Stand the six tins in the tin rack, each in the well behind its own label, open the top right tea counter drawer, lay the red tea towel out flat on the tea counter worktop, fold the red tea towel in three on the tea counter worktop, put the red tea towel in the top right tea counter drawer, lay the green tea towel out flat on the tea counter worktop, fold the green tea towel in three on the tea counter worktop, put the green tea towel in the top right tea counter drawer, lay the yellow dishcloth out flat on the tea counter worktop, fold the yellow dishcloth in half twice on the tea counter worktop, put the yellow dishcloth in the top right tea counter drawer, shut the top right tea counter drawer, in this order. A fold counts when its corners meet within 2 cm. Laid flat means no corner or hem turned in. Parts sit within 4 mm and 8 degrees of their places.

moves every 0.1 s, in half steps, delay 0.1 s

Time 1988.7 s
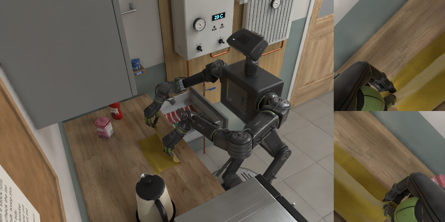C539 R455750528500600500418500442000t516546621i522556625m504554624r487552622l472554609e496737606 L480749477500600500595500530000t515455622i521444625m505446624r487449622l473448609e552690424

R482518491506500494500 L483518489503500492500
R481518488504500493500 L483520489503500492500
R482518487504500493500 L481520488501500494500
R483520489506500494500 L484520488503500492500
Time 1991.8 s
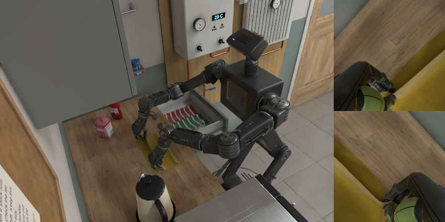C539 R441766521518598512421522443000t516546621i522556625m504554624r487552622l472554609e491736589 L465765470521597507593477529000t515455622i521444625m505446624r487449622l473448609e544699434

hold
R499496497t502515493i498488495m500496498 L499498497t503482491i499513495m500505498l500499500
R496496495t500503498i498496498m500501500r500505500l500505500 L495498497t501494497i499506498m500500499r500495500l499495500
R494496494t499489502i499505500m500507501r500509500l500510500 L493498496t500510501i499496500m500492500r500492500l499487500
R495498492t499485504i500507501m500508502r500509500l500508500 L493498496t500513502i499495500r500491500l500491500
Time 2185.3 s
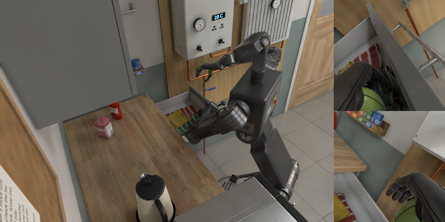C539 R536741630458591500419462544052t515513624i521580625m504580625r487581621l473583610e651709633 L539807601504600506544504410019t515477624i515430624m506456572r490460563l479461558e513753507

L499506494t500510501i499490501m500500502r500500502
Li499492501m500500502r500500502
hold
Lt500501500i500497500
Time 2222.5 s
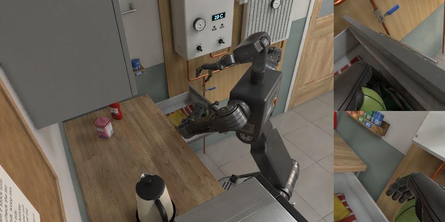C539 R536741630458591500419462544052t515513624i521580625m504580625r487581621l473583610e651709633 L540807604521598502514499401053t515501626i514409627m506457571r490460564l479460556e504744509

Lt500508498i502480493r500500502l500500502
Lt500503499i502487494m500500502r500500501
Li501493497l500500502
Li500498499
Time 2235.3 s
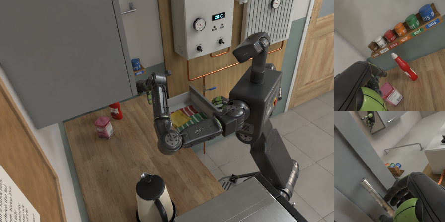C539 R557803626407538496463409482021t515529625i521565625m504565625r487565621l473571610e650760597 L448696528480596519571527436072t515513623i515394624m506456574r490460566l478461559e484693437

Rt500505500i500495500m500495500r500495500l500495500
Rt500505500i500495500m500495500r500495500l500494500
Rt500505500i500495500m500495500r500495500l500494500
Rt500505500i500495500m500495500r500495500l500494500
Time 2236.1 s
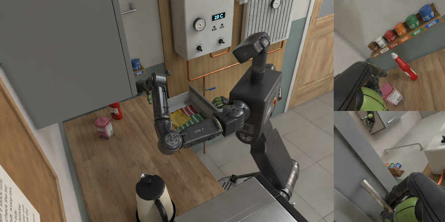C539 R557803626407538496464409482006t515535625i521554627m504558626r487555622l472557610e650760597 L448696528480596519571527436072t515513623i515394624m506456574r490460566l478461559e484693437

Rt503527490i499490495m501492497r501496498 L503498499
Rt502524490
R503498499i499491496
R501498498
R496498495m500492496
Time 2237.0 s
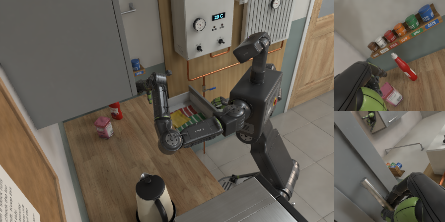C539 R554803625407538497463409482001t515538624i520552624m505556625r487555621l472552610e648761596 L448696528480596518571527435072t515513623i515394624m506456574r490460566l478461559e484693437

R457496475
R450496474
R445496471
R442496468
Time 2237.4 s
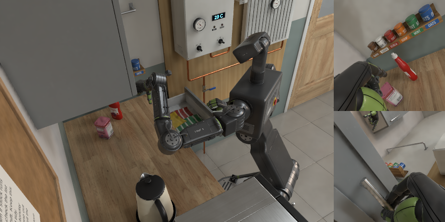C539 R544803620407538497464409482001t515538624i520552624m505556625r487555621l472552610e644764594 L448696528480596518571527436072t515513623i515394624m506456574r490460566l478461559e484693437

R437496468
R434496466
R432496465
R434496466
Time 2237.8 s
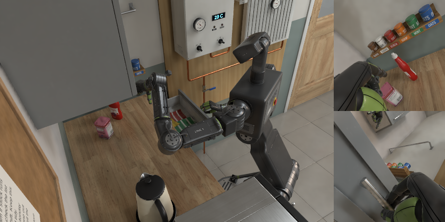C539 R531804613407538497464409482001t515538624i520552624m505556625r487555621l472552610e637767592 L448696528480596518571527436072t515513623i515394624m506456574r490460566l478461559e484693437

R434496466
R434496466
R436496467i500493497
R436496467
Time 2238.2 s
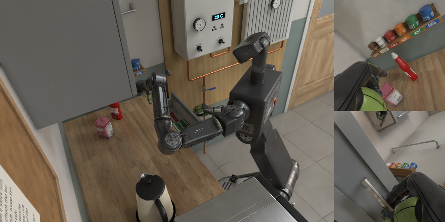C539 R517804606407537497464409482000t515538624i520552624m505556625r487555621l472552610e628770590 L448696528480596519571527436072t515513623i515394624m506456574r490460566l478461559e484693437

R436496467
R434496466
R436496467
R437496468
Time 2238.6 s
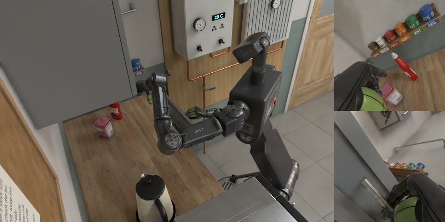C539 R504804600407537497464409482000t515538624i521552624m505556625r488555621l472552610e617772587 L448696528480596519571527436072t515513623i515394624m506456574r490460566l478461559e484693437

R441494470
R443494471
R446494473i500494498r501495498
R448494474
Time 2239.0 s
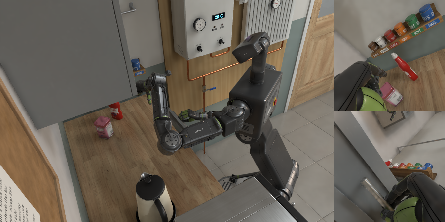C539 R492804594407538497464409482000t516538624i521551624m505556625r488555621l472552610e607772584 L448696528480596519571527436072t515513623i515394624m506456574r490460566l478461559e484693437

R452494475
R455494477
R459494479
R464494482
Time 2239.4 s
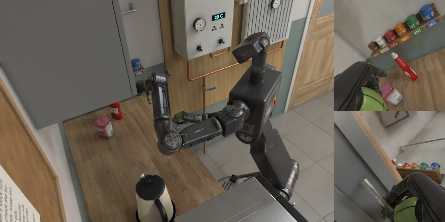C539 R482804589407538497464409482000t516538624i522551624m505556625r488555621l472552610e597771581 L447696528480596519571527436072t515513623i515394624m506456574r490460566l478461559e484693437

R470494484
R475494487
R482494491
Ri499496498m500494497r500496498
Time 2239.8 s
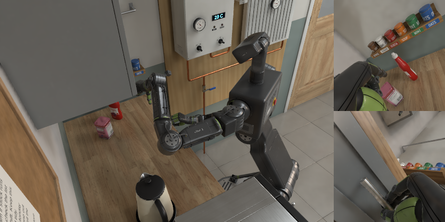C539 R477804586407538497464409482000t516538624i522551624m505556625r488555621l472552610e591770580 L447696528480596519571527436072t515513623i515394624m506456574r490460566l478461559e484693437

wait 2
R500494500
R497494498
R493494496
R489494495
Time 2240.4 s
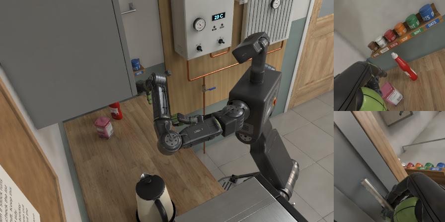C539 R476804586407538497464409481000t515538624i521551624m504555625r487555621l472552610e590770579 L448696528480596519571527436072t515513623i515394624m506456574r490460566l478461559e484693437

R487494494
R487494494
R490494494
R490494494
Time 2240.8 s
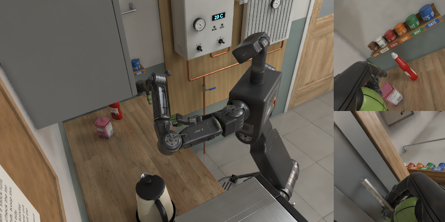C539 R474804585407538497464409481000t515538624i521551624m504555625r487555621l472552610e587769579 L447696528480596519571527436072t515513623i515394624m506456574r490460566l478461559e484693437

R489494495
R489494495
R490494494t501523491
R490494494
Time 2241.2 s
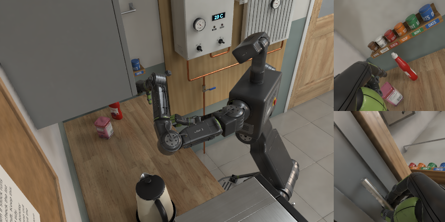C539 R471804584407538497464409481000t515538624i521551624m504555625r487555621l472552610e585768578 L447696528480596519571527436072t515513623i515394624m506456574r490460566l478461559e484693437

R489494495497498501500
R489494495e480488509
R490494494e485490509
R493494496500500500500e488492504
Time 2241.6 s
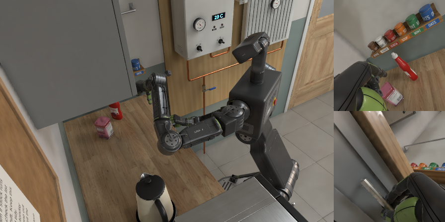C539 R469804583407537496464409482000t515538624i521551624m504556625r487555621l472552610e581766579 L447696528480596519571527436072t515513623i515394624m506456574r490460566l478461559e484693437

R497494498e491494504
R498494499
R500494500
R500494500
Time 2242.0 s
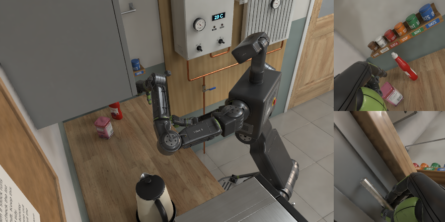C539 R467804582407537496464409481001t515538624i521552624m504556625r487555621l472552610e579765579 L447696528480596519571527436072t515513623i515394624m506456574r490460566l478461559e484693437

R498494499
R498494499e491494506
R497494498e492492509
R497494498e490492505
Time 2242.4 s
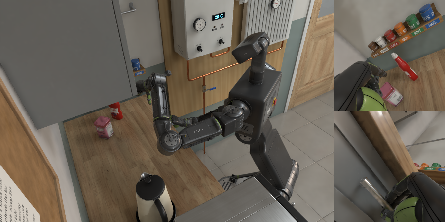C539 R467804581407537496464409482000t515538624i521552624m504556625r487555621l472552610e578764580 L448696528480596519571527436072t515513623i515394624m506456574r490460566l478461559e484693437

R495494497i500496499e489492503
R495494497e487492501
R493494496
R492494495i499497499
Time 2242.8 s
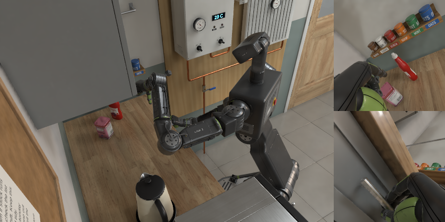C539 R466804581407537496464409482000t515538624i521551624m504555625r487555620l472552610e577763581 L448696528480596519571527435072t515513623i515394624m506456574r490460566l478461559e484693437

R490494494m500495498
R490494494i499493497m500496499
R490492494m500498500
Rr501495498
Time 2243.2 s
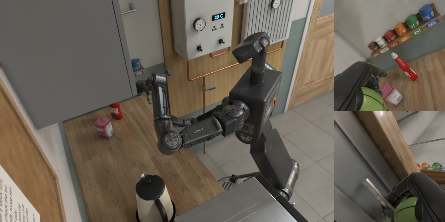C539 R465804581407537496464409481000t514540624i521549624m504551623r487555621l472552610e574762580 L447696528480596519571527436072t515513623i515394624m506456574r490460566l478461559e484693436

Rt503522491i499493497m500498499r501499500
hold
hold
R503496499500500500500
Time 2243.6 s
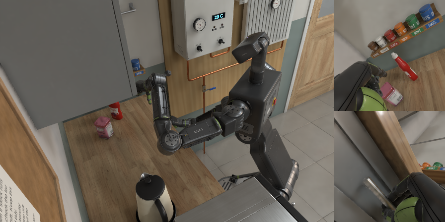C539 R464804581407538496464409482000t514541624i520550624m504550623r488555621l472552610e574762580 L447696528480596519571527436072t515513623i515394624m506456574r490460566l478461559e484693436

hold
Rl500499500
R503494499
R504496500
hold
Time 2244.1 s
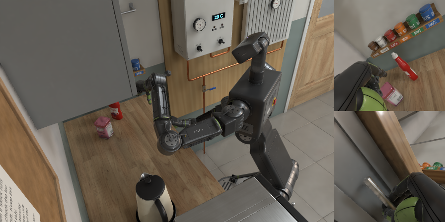C539 R465805581407537496464409482000t514541624i520550624m504550623r488556621l472551610e574762580 L447696528480596519571527436072t515513623i515394624m506456574r490460566l478461559e484693436

Rr500498499
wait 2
Rt503518493i500494497m500500499r500499499l500502500
Rt502506497i501502499m500505501r500502500l499505500
Rt501494500i501510501m500510502r500505500l499512500
Rt501490501i501511501m500510502r500506500l500509500
Rt501490501m500507501l500506500
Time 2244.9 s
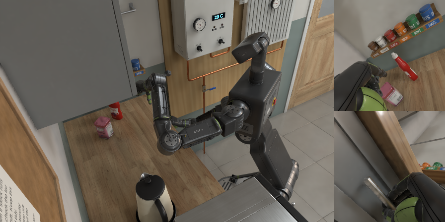C539 R464804581407537496464408482004t515538624i521556624m504558625r488560621l472559610e574762580 L447696528480596519571527436072t515513623i515394624m506456574r490460566l478461559e484693436

Rl501504500
Rt500498500
Rt500499500i500502500m500502500r500501500l500503500
Rt500493500i500508500m500508500r500508500l500508500
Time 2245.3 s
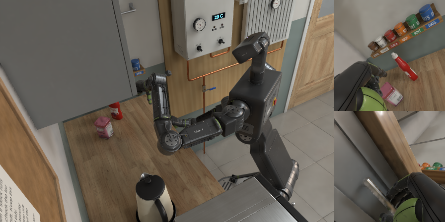C539 R465804581407538496464409482017t515530624i521562625m504562625r488563621l473565610e574762580 L447696528480596519571527436072t515513623i515394624m506456574r490460566l478461559e484693437

hold
hold
Rt500499500m500501500r500501500
R503494499t500497500i500502500m500502500r500502500l500503500
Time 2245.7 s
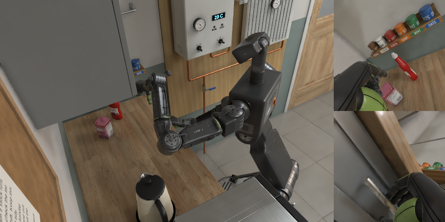C539 R465804581407538496464409482031t515524624i521570625m504570625r488571621l473572610e574762580 L447696528480596519571527436072t515513623i515394624m506456574r490460566l478461559e484693437

R503490499
R510486499t500498500
R519486500t500499500i500502500m500502500r500501500e535516515
R531484503t500498500i500503500m500503500r500502500l500502500e550520522
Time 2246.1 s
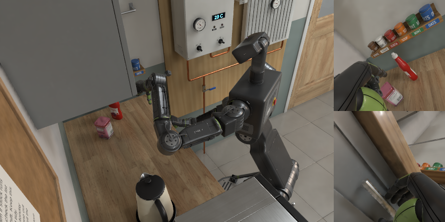C539 R465803580407538496463409482035t515522624i521571625m504572625r488572621l473575610e580764582 L447696528480596519571527436072t515513623i515394624m506456574r490460566l478461559e484693437

R543482503i500502500m500502500
R556478502t500495500i500505500m500505500r500505500l500505500
R564472503t500498500i500501500m500501500r500502500l500502500
R569466503t500491500i500508500m500508500r500508500l500508500
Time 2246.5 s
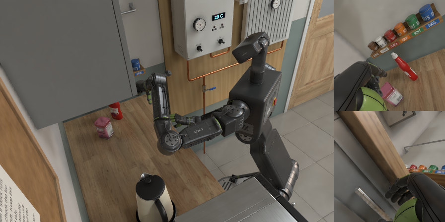C539 R475799581408538496463409482043t515518624i521576625m504576625r488576621l473578610e597770586 L448696528480596519571527436072t515513623i515394624m506456574r490460566l478461559e484693437

R571462504t500498500i500503500m500503500r500503500l500504500
R566460504t500489500i500511500m500511500r500511500l500510499
R559460504
R541468502
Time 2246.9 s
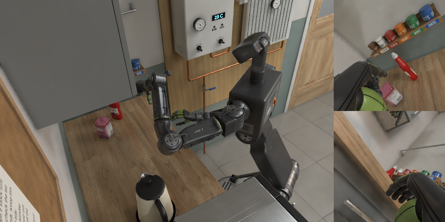C539 R489791581408538496463409482060t515510624i521584625m504585625r488585622l473588609e614771589 L448696528480596519571527436072t515513623i515394624m506456574r490460566l478461559e484693436

R521484501
hold
hold
hold
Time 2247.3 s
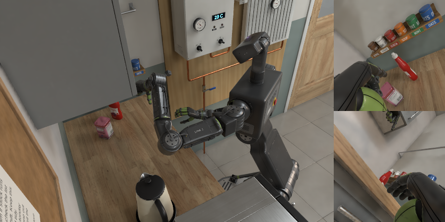C539 R493788581408538496463409482068t515506624i521588625m504588625r488589621l473591609e617771590 L447696528480596519571527436072t515513623i515394624m506456574r490460566l478461559e484693437

hold
R504474517508506491500t500499500i500501500m500501500r500501500l500501500
R506452532518512483500t500498500i500502500m500502500r500502500l500502499
R508442536520514479500
